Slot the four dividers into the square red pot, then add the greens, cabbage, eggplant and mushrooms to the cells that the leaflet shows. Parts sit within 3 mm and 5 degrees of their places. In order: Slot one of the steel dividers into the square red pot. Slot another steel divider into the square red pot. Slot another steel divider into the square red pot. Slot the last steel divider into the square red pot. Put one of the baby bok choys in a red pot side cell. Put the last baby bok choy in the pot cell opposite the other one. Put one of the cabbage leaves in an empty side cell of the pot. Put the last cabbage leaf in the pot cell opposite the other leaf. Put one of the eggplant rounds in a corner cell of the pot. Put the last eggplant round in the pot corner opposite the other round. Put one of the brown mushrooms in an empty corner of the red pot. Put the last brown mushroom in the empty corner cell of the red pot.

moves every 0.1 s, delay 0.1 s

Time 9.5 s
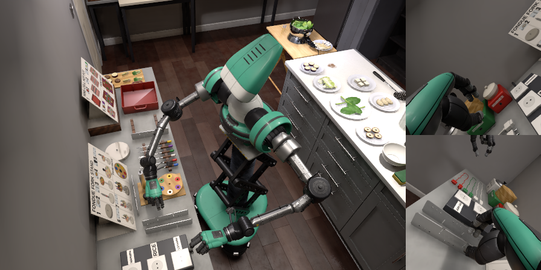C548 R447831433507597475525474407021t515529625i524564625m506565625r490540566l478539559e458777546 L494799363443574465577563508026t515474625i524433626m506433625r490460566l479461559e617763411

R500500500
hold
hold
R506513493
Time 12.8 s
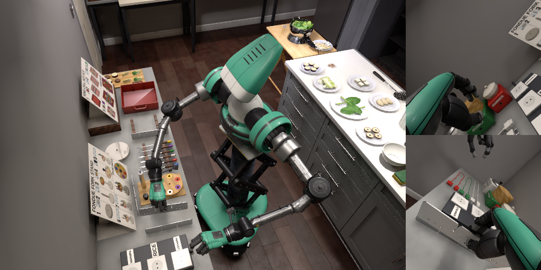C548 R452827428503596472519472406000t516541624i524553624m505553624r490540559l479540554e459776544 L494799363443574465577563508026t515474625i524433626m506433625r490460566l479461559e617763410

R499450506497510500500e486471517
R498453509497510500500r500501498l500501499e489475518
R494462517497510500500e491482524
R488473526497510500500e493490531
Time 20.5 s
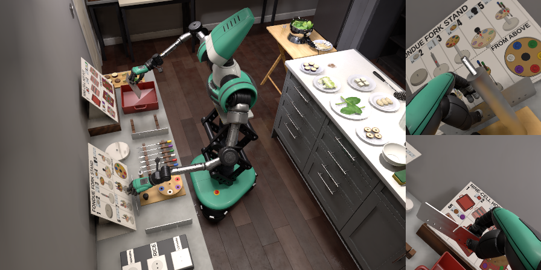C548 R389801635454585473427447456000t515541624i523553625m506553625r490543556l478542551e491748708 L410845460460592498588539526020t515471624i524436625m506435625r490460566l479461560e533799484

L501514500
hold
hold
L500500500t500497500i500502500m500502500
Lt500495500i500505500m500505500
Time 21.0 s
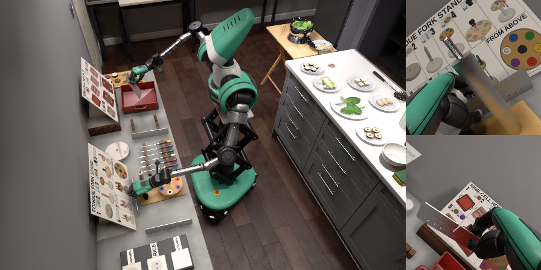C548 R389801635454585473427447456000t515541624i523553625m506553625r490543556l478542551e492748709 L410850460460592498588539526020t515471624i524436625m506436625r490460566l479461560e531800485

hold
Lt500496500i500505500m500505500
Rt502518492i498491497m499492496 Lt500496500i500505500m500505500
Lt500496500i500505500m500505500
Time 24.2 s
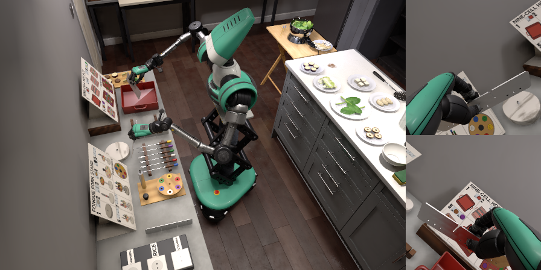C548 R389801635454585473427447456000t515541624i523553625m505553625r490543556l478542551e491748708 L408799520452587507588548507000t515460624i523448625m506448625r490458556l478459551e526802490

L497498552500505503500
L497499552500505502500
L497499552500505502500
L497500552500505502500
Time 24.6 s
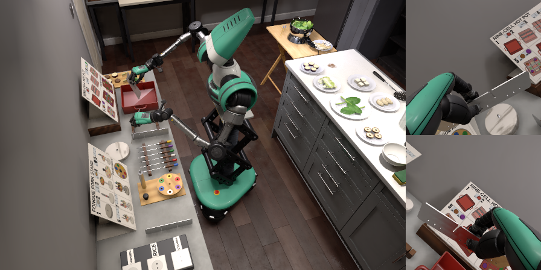C548 R389801635454585473427447456000t515541624i523553625m505553625r490543556l478542551e491748708 L406799543450586510586551500000t515460624i523448625m506448625r490458556l478459551e520807500

L497499549500505502500
Rt501518492i498490495 L499499530501503502500
L500499510
hold
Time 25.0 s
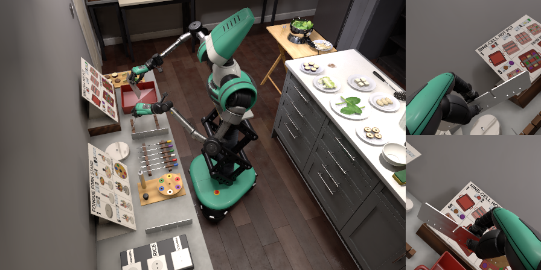C548 R389801635454585473427447457000t515541624i523552625m505553625r490543556l478542551e492748709 L405799559448584513585553496000t515460624i523448625m506448625r490458556l478459551e515809510

hold
L501499499
hold
B500498500
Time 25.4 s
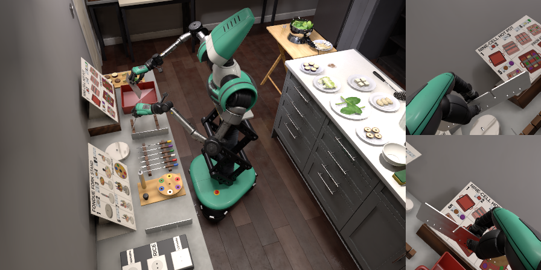C548 R389801635454585473427447456000t515541623i523552624m505553625r490543556l478542551e491748708 L405799559448584514585553496000t515460624i523448625m506448625r490458556l478459551e515809510

B500494500
B499488500
L500499502499500500500 B498481500
B498475500
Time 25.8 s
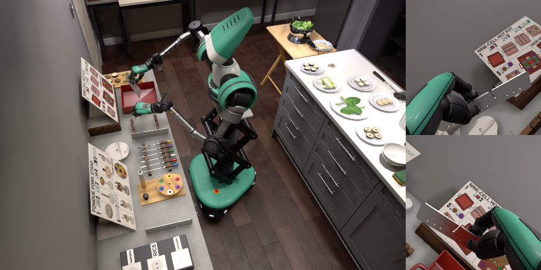C548 R388801638454585473427447456000t515541623i523552624m505553625r490543556l478542551e491748711 L405799562448584514585553496000t515460624i523448625m506448625r490458556l478459551e515809513

B497469500
B497464500
B497459500
B496456499
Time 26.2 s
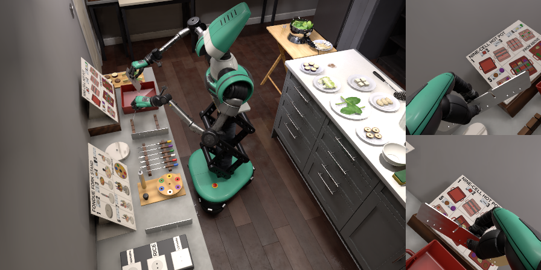C548 R385801652454585473427447456000t515541623i523552624m505553625r490543556l478542551e488748724 L402799577448584513585553496000t515460624i523448625m506448625r490458556l478459551e512809526

B496453499
B496450500
B496448500
B495448500
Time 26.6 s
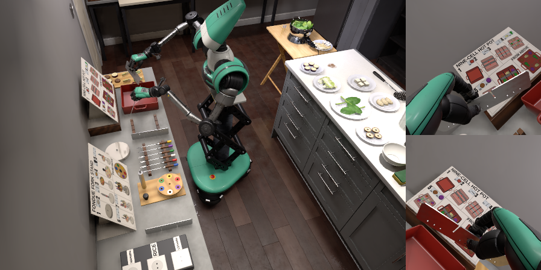C548 R381801673454585473427447457000t515541623i523552624m505553625r490543556l478542551e485748744 L398799598448584513585553496000t515460624i523448625m506448625r490458556l478459551e508809546

B496448500
B496450500
B496452500
B496455500
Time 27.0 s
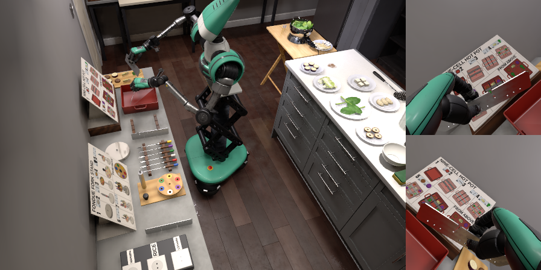C548 R377801696454585473427447457000t515541623i523552624m505553625r490543556l478542551e480748766 L393799620448584513585553496000t515460624i523448625m506448625r490458556l478459551e504809568

B497458500
B497462499
B497467499
B497474500
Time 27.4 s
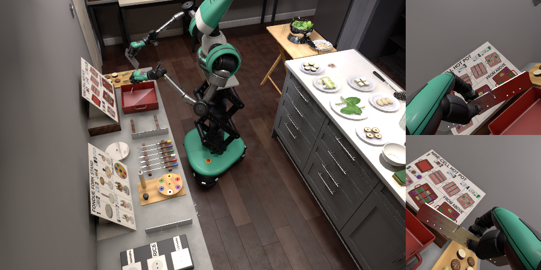C548 R374801714454585473427447457000t515541623i523552624m505553625r490543556l478542551e477748785 L390799638448584513585553495000t515460624i523448625m506448625r490458556l478459551e500809586

B498480500
B499486500
B500492500
hold
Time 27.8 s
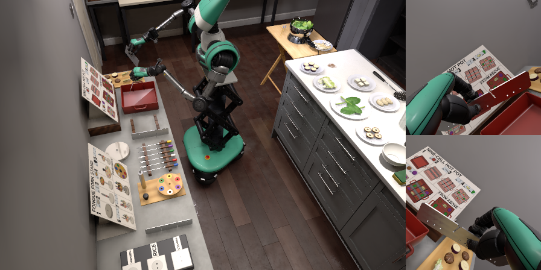C548 R372801721454585472427447457000t515541623i523552624m505553625r490543556l478542551e475748794 L389799646448584513585553496000t515460624i523448625m506448625r490458556l478459551e498809595

hold
hold
hold
hold
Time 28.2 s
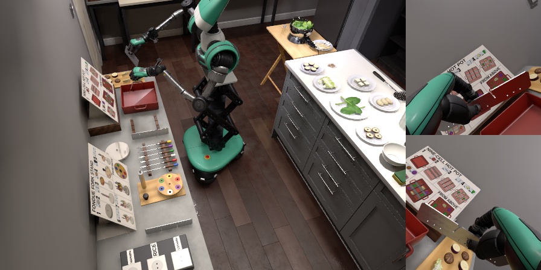C548 R372801721454585473427447457000t515541623i523552624m505553625r490543556l478542551e475748794 L388799645448584513585553496000t515460624i523448625m506448625r490458556l478459551e498809596

hold
hold
hold
R496499516 L496512505500500494500
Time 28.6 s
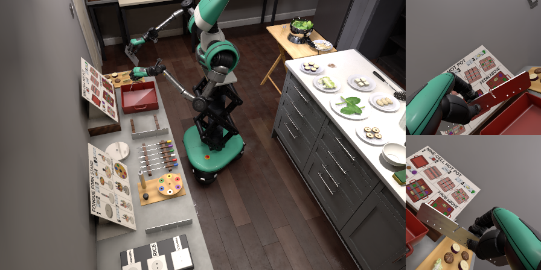C548 R372801721454585473427447457000t515541623i523552624m505553625r490543556l478542551e475748794 L388799646448584513585553496000t515460624i523448625m506448625r490458556l478459551e498809596

R492498530 L490525511500500489500e484493504
R494499524 L487531514499500487500e479488501
R498500509 L487531514499500486500e477486500
L488531514500500486500e475483500
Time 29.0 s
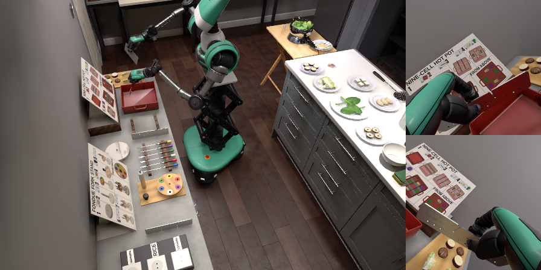C548 R370801730454585473427447457000t515541623i523552624m505553625r490543556l478542551e477746795 L384810650462592512592539495000t515460624i523448625m506448625r490458556l478459551e492806597

L488530513500500487500e475481501
R501498499 L488530512500500487500e478484509
L489529512500500487500
L494517508500500492500
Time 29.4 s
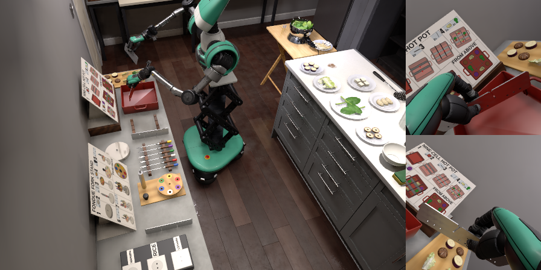C548 R370801729454585473427447457000t515541623i523552624m505553625r490543556l478542551e477746795 L380825656482598512598519495000t515460624i523448625m506448625r490458556l478459551e482799599

L498504503
hold
Lt502481492m499508496r500499499
hold
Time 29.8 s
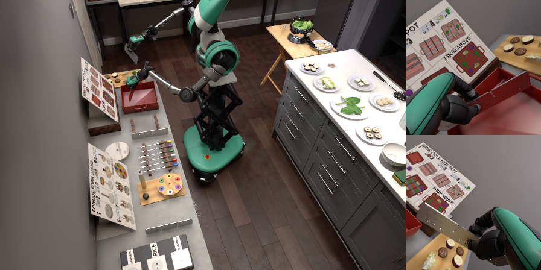C548 R370801730454585473427447457000t515541623i523552624m505553625r490543556l478542551e477746795 L379827657486598512599514495000t515460624i523448625m506448625r490458556l478459551e479798603

hold
L496505501
L492510501500500499500
L494514500
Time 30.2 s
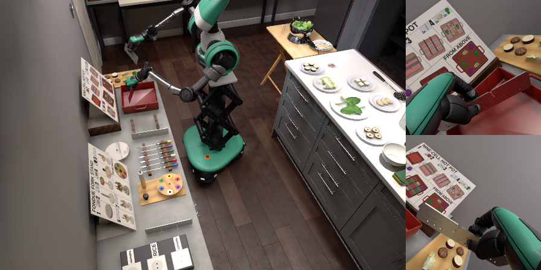C548 R370801730454585473427447457000t515541623i523552624m505553625r490543556l478542551e477746795 L377829657487598512599514495000t515460624i523448625m506448625r490457556l478459551e479798603

L498514499500499500500
L501510499500492500500
L502503500500485500500
L503500501500481500500
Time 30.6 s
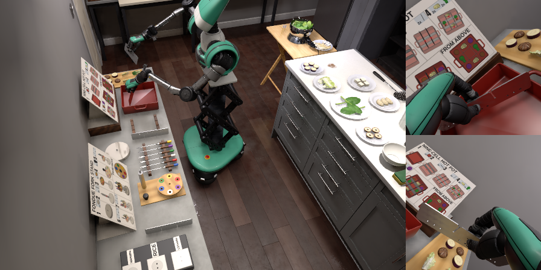C548 R370801729454585473427447457000t515541623i523552624m505553625r490543556l478542551e477746795 L376835657487598511599513503000t515460624i523448625m506448625r490457556l478459551e479798606

L502499501500482500500
L501499501500489500500
hold
hold
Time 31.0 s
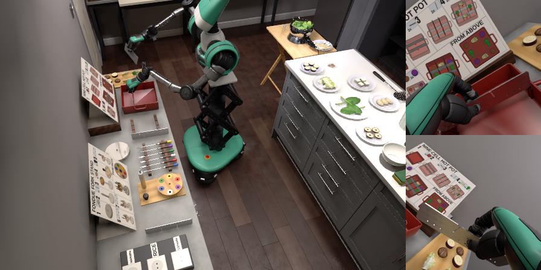C548 R370801730454585473427447457000t515541623i523552624m505553625r490543556l478542551e477746795 L377835658485598509596513523000t515460624i523448625m506448625r490457556l478459551e479800611

L500500499
Ri498492497 L500503499499499501500
L500508500
L500512500500500500500i498510495
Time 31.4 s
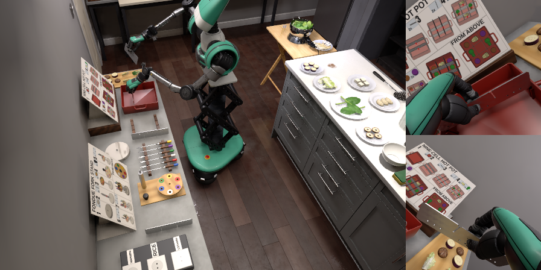C548 R370801730454585473427447457000t515541623i523553625m505553625r490543556l478542551e477746795 L377836657484598508596514524000t515460624i523448625m506448625r490457556l478459551e479800612

L500508500
hold
hold
hold
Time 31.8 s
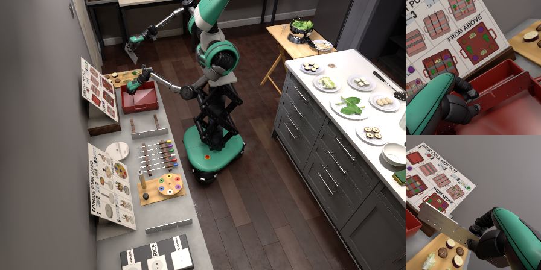C548 R370801729454585473427447457000t515541623i523553625m505553625r490543556l478542551e477746795 L376839657484598508596513524000t515460624i524448625m506448625r490457556l478459551e480800613

hold
L501505500
L501512500
L501515500
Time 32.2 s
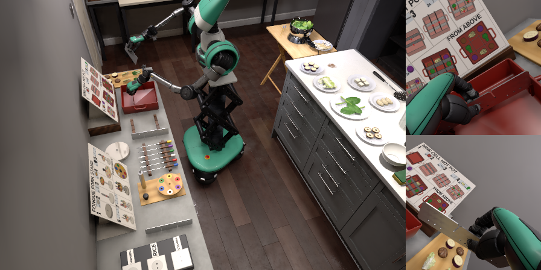C548 R370801730454585473427447457000t515541623i523553625m505553625r490543556l478542551e477746795 L377841657484598508596514524000t515460624i524448625m506448625r490457556l478459551e480800613

L500515500
L500514500
L501513500
L501508499
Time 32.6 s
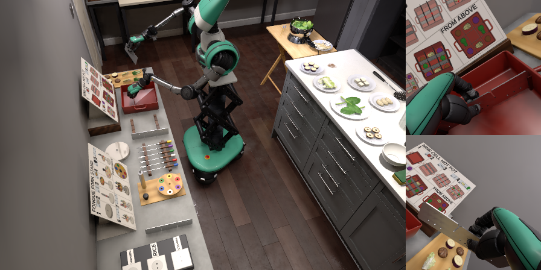C548 R370801730454585473427447457000t515541623i523553625m505553625r490543556l478542551e477746795 L376848658484598508596513524000t515460624i524448625m506448625r490457556l478459551e481801614

Lt501486494i497507497m500506497
Lt500495498i499503499m500502499
Lt500501500i500499500m500499500
Lt500501500i501499500
Rt501517493i499490496 Lt500502500i500498500m500498500
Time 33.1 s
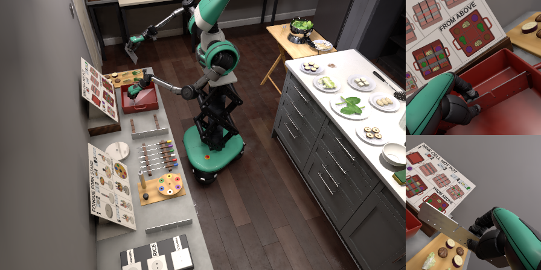C548 R370801730454585473427447457000t515541623i523553625m505553625r490543556l478542551e477746795 L377849657484598508596514524000t515461624i524447625m506447625r490457556l478459551e481802614

L500501500t500502500i500498500m500498500
Lt500506500i500493500m500493500r500501501l500501501
Lt500508500i500490500m500490500r500501502l501503503
Lr500502506l501502505
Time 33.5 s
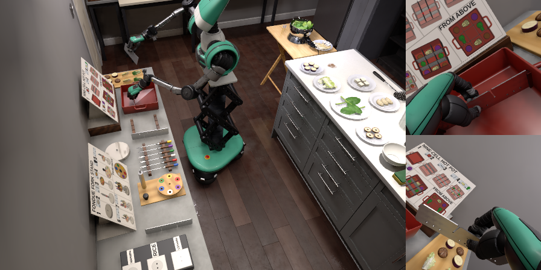C548 R370801730454585473427447457000t515541624i524552625m505553625r490543556l478542551e477746795 L377849657484598508596513524005t515464624i524444625m506444625r490457556l478459551e481802614

Lr500501504
L501497500r500503504l500500503e498498497
L501488500r500502503
R502500496 L500478499r500501503l500500502
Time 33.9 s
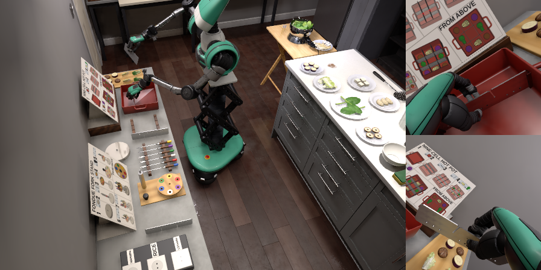C548 R370801730454585473427447457000t515541624i524552625m505553625r490543556l478542551e477746795 L377849658484598508596513524019t515470624i524436625m506436625r490459561l479461556e481801614

R508504479502500497500 L501467496r500500502
R516508460504500494500 L504463491500502500500t500501500i499499500m500499500r500500502l501500502
R521511450505500492500 L508472481499509500500r500500502
R520509449505500492500 L512484472499515500500r500499501l500500502
